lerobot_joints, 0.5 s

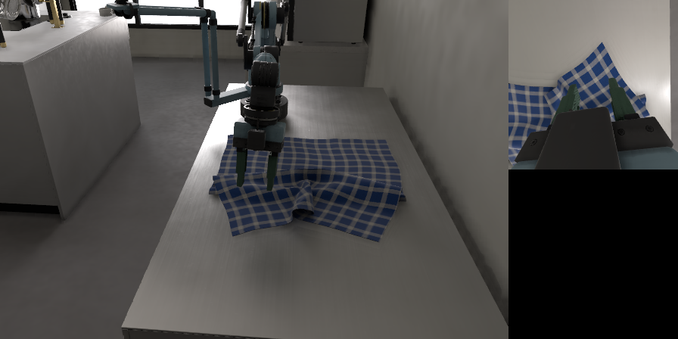R joints 41 57 101 -4 80 9, 437 -403 91, 9 -18 -98, -77 -64 5, 50. Camera 1011 -885 540, -67 56 -49, 64 77 0
{"j1.pos": 41.1, "j2.pos": 56.9, "j3.pos": 100.6, "j4.pos": -4.5, "j5.pos": 79.6, "j6.pos": 9.3, "grip.pos": 53}

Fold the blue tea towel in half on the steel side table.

{"j1.pos": 42.3, "j2.pos": 68.5, "j3.pos": 99.0, "j4.pos": -6.6, "j5.pos": 77.1, "j6.pos": 24.5, "grip.pos": 53}
